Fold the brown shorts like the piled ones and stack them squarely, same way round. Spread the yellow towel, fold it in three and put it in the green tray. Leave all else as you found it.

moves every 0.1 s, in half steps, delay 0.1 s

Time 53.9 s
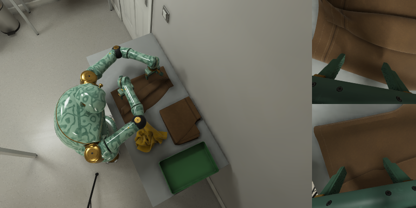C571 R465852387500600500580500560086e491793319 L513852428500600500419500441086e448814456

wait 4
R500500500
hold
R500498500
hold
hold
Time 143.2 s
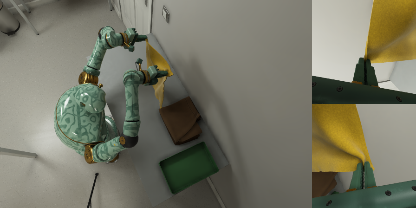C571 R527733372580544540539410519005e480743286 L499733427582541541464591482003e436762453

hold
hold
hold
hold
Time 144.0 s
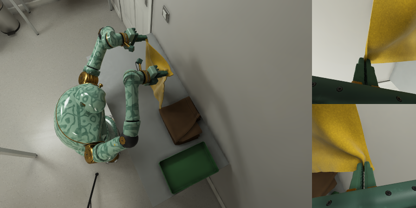C571 R527733372580544540539410519005e480743286 L499733427582541541464591482003e436762453

hold
hold
hold
hold
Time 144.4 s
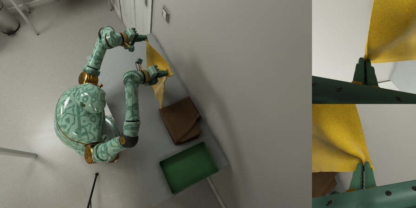C571 R527733372580544540539410519005e480743286 L499733427582541541464591482003e436762453

hold
hold
hold
hold
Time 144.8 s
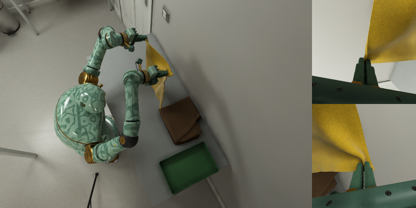C571 R527733372580544540539410519005e480743286 L499733427582541541464591482003e436762453

hold
hold
hold
hold
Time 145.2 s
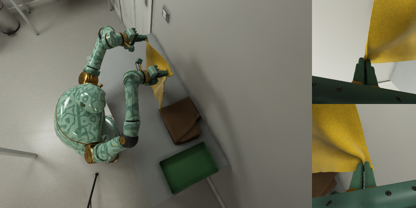C571 R527733372580544540539410519005e480743286 L499733427582541541464591482003e436762453

hold
hold
hold
hold
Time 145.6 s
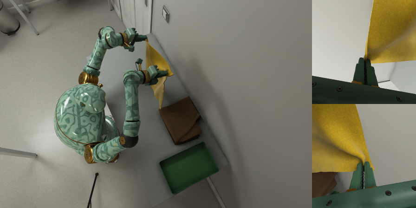C571 R527733372580544540539410519005e480743286 L499733427582541541464591482003e436762453

hold
hold
hold
L499500498
R500498496 L502500495 B500500501
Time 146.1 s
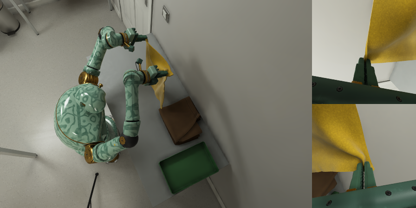C571 R527733372580544540539410519005e480743286 L499733427582541541464591482003e436762453

R505498488500502500500 L507498489500502500500 B499502503
R510500481500504500500 L513496483502504499500 B498503506
R510498476500504500500 L519498480502504499500 B497504509
R514498467500504500500 L525500472500504500500 B496506512
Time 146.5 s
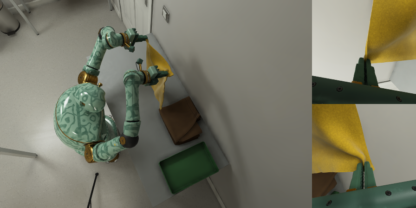C571 R527733372581544540539410519005e481743286 L500733426582540541464591482003e436762453

R519498460500506500500 L530500464499506498500 B495507514
R523500455500508500500 L533498461499508498500 B494508516
R525498447500508500500 L536498454502508499500 B493509518
R526498444500508500500 L540498450502508499500 B493510520
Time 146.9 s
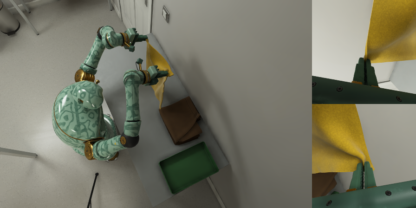C571 R527733372581544540539410519005e481743287 L500733426582541541463591482003e434761454

R528498440501508502500 L544496448499508498500 B492511521
R531500437499510503500 L547498448499510498500 B492511522
R530500435498510501500 L547498446502510499500 B492511523
R530498435500510500500 L548498443502510499500 B492511523
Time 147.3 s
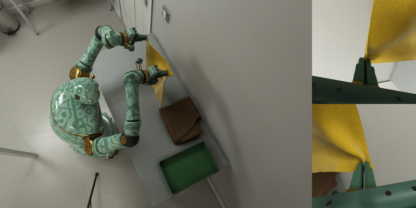C571 R527733372580544540540410520005e481744288 L500733427582541541463591482003e431760453

R531498437500510500500 L548498443501508497500 B492511522
R531498437500508500500 L546498444499508498500 B492511522
R529498438500508500500e510514460 L546500447499510498500 B492511522
R528498443500508500500 L541498451502510499500 B492511521
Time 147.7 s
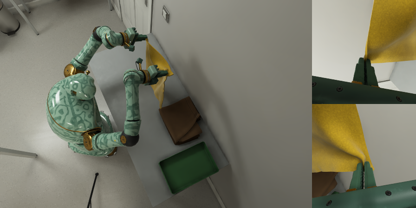C571 R526733373580544541539410520005e481747289 L499733427582541541464591481003e427760452

R528500448500508500500 L541498454502508499500e537504460 B493510519
R521498451500508500500 L535498457501506497500e537508463 B494508517
R521498456500508500500 L533498461501506497500e525504472 B494507515
R518498462500506500500 L525498467502506499500e520500475 B495507513
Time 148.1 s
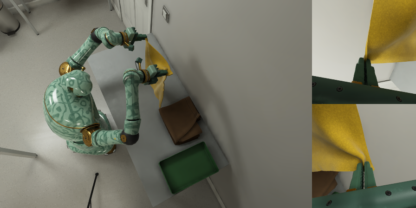C571 R527733373580544540540410519005e480748291 L499733427582541541464591482003e424761450

R511498471500504500500 L518496476500504500500 B496506511
R511500478 L517500481 B497504508
R507500484500502500500 L511498487501502497500 B499502505
hold
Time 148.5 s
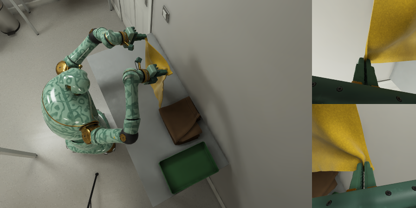C571 R526733373580544541539410520005e480749291 L499733428582540541464592482003e422761449

hold
hold
hold
hold
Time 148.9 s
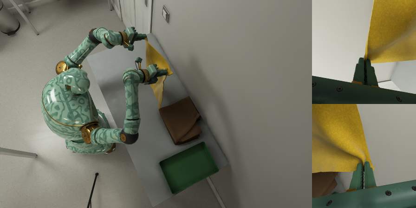C571 R526733374580544540539410520005e480749291 L499733428582540541464592482003e422761449

hold
hold
hold
hold
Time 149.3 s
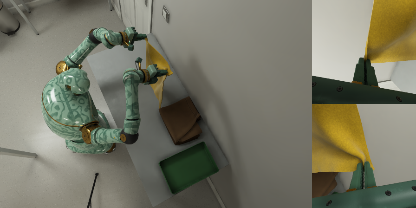C571 R526733374580544540539410520005e480749291 L499733428582540541464592482003e422761449

hold
hold
hold
hold
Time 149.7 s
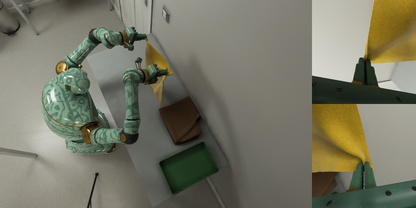C571 R526733374580544540539410520005e480749291 L499733428582540541464592482003e422761449

hold
R502498503 L502498503
R508498507501500497500 L508496509501500497500
R514500513502500496500 L512496514
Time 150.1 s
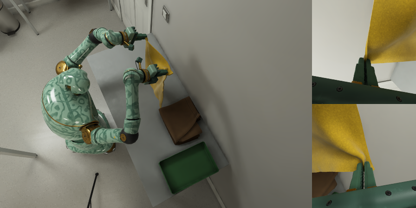C571 R527733374580544540539410520005e480749292 L500733429582540541465592482003e423761449

R519500517502500496500 L517496518502500496500
R522500519502500496500 L522492522504500495500
R525500525503500494500 L525492527504500495500
R526500526503500494500 L527492528502500495500
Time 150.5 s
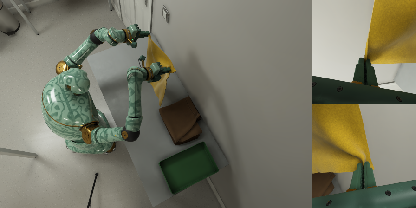C571 R532733379582540541536409518005e482751296 L505732434583537542467593484003e424763449

R526502526503500494500 L527492528502500495500
R528500525503500494500 L527492528503500494500
R527500524503500494500 L525492527503500494500
R526500526503500494500 L525492527504502495500
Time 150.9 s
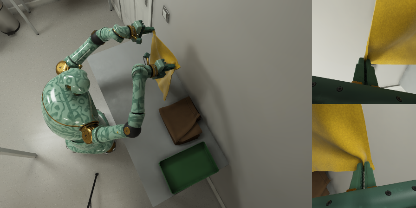C571 R539734385583536542533407516005e484753301 L511730440584534542470594485003e425764449

R526500526503502494500 L526492526504502495500
R528500525503500494500 L526492526503500494500
R528500525503500494500 L527492528503500494500
R525500525503500494500 L527492528
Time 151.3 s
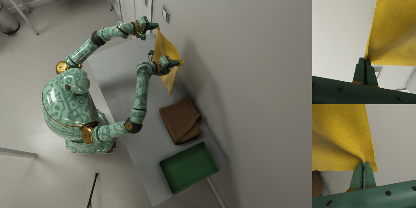C571 R545734391585532542529405514005e485755308 L518729446585530543473595487003e426765448

R525500525505500493500 L526492529502500495500
R526500526505500493500 L525490527503500494500
R526500526503500494500 L525492527503500494500
R522498522502500495500 L523492524
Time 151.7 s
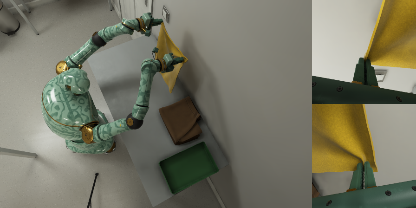C571 R552735397586528543525404512005e486757314 L524728453586527543476596488003e427764446

R519500517502500495500 L518492520502500496500
R514498513502500495500 L512492514502500496500
R509498508502500496500 L508496509502500496500
R503498505 L503498505
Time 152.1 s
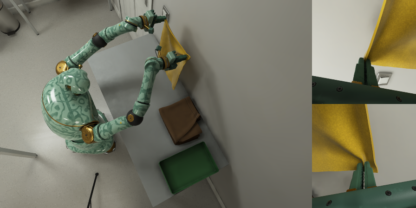C571 R555735400587525543522403511005e486758318 L527727456587524543478597489003e427763444

hold
hold
hold
hold
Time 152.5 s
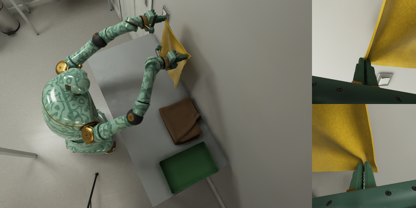C571 R556735400587524543522403511005e486759318 L528727457587524543479597489003e427764444

hold
hold
R497496499
hold
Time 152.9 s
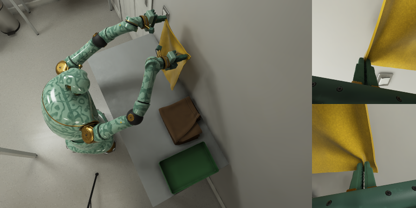C571 R556735400587524543522403511005e486759318 L528727457587524543479597489003e427764444

hold
hold
hold
hold
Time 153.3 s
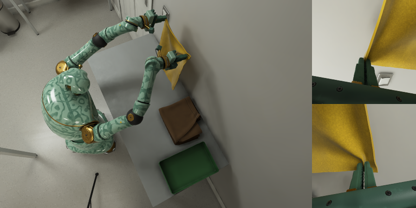C571 R555735400587524543522403511005e486758318 L528727457587524543479597489003e427764444

hold
hold
hold
hold
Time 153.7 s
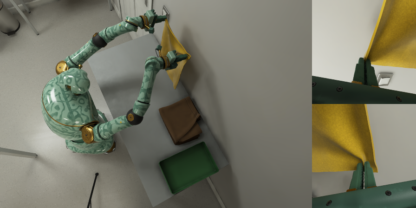C571 R555735400587524543522403511005e486758318 L528727457587524543479597489003e427764444

hold
hold
hold
hold
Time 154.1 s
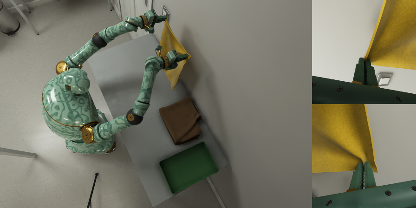C571 R555735400587524543522403511005e486758318 L528727457587524543479597489003e427764444

hold
hold
hold
hold
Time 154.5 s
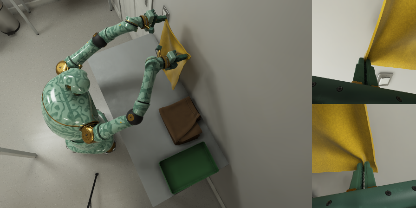C571 R555735400587524543522403511005e486758318 L528727457587524543479597489003e427764444

hold
hold
hold
hold
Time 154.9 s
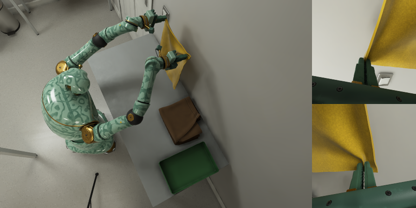C571 R555735400587524543522403511005e486758318 L528727457587524543479597489003e427764444

hold
hold
hold
hold
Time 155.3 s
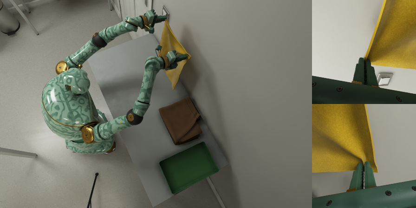C571 R555735400587524543522403511005e486758318 L528727457587524543479597489003e427764444

hold
hold
hold
hold
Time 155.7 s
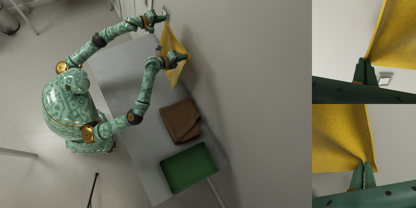C571 R555735400587524543522403511005e486758318 L528727457587524543479597489003e427764444

hold
hold
hold
hold
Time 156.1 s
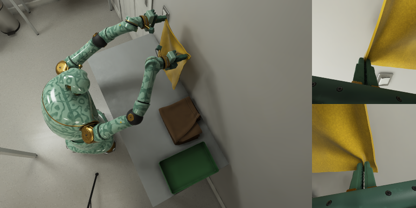C571 R555735400587524543522403511005e486758318 L528727457587524543479597489003e427764444

hold
hold
hold
hold
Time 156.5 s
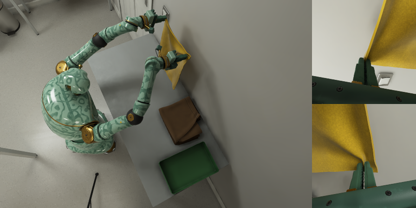C571 R555735400587524543522403511005e486758318 L528727457587524543479597489003e427764444

hold
hold
hold
hold
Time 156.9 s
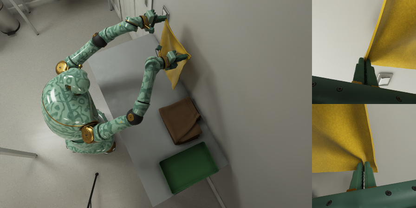C571 R555735400587524543522403511005e486758318 L528727457587524543479597489003e427764444

hold
hold
hold
R508502502501500497500 L508500502
R518506508 L519504510501500497500
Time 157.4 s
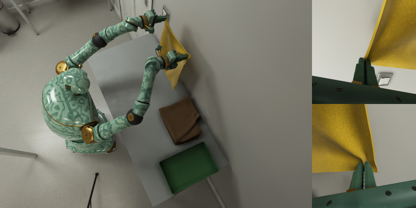C571 R556735400587524543521403510005e486759319 L528727457587524543478597489003e428763443

R528510514502500495500e499504519 L528510514502500495500
R530512517503500494500 L532514516503500494500
R529516515504500491500 L531518515505500493500
R526522513506500490500 L527522510507500492500
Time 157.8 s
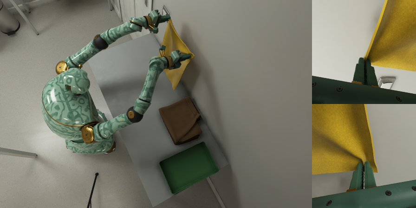C571 R563738404588520543518402509005e486761323 L535730460588520544482598491003e430765440

R518528511 L517528506505500493500
R505530504502500496500e509508488 L505530504502502495500
R488534495498500501500e506498469 L488534495498502501500
R476538486495500507500e508498466 L474538487496500509500
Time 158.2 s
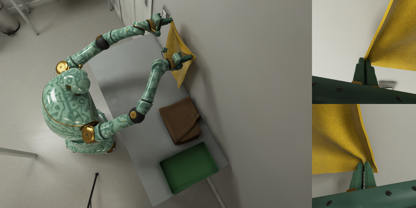C571 R565746405589517544515401507005e488764320 L537738461588517544485599492003e430772446

R469536481493500513500 L468534484493500513500
R464532481494500515500 L465530483493500513500
R462526482494500515500 L461526483493500513500
R461522480492500514500 L459524480492500514500
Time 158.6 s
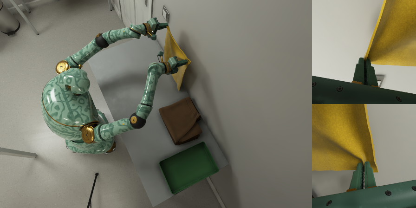C571 R558753401586527543524404511005e489763313 L530745458587526543476596489003e428776453

R459522480492500514500 L459524480492500514500
R461526480494500515500 L461526480493498513500
R464528481495500512500 L464528481493498513500e488504516
R467530482495500512500 L464530481493500513500
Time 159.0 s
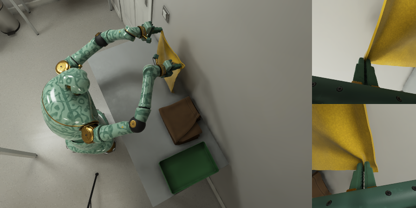C571 R549759397583536542533407516005e489761307 L522751454583536542468593484003e426778457

R465532483493500513500 L464532481493500513500
R466532485493500511500 L465532483493500513500
R468532484494500510500 L465534483493500513500
R469532485495500512500 L467536482493500513500
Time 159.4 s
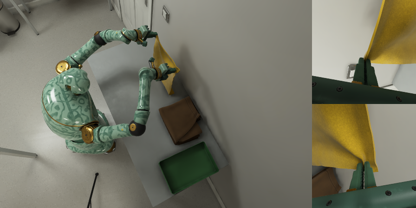C571 R542766394580545540540411520005e489761303 L514758450580544540460590480003e424781460

R469534485495500512500 L468536484493500513500
R471534485495500512500 L468536484493500513500
R470534483495500512500 L467536482493500511500
R468534484493502511500 L467534482493500511500
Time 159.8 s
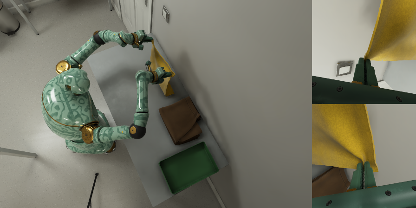C571 R536774390576553538547415523005e490762299 L508766447576552538453585476003e421783463

R469532485494502510500 L468534484495500512500
R469534485494500510500 L468534484495500512500
R469534485495500512500 L469534481495500512500
R471534485495500512500 L468534484494500510500
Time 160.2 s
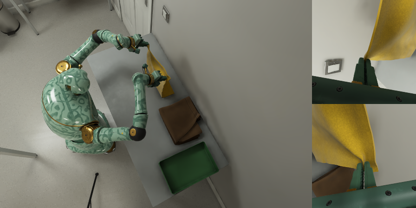C571 R529782387572560536554420526005e490762297 L501774443572560536447580474003e419784466

R471534485494500510500 L468534484494500510500
R469534485494500510500 L468536484494500510500
R469534485496500509500 L468536484494500510500
R471534485496500509500 L468536484495500512500
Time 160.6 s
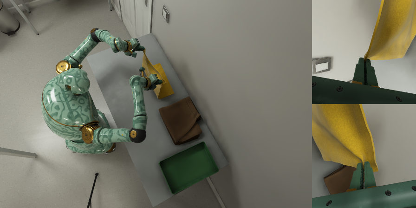C571 R523790384567566534559425529005e490763294 L494782440568565534441576471003e415784469

R471534485494500510500 L470534483495500512500
R472532486494500510500 L471534485494500510500
R473530488496500509500 L473532488494500510500
R478526489496500509500 L477528488496502509500
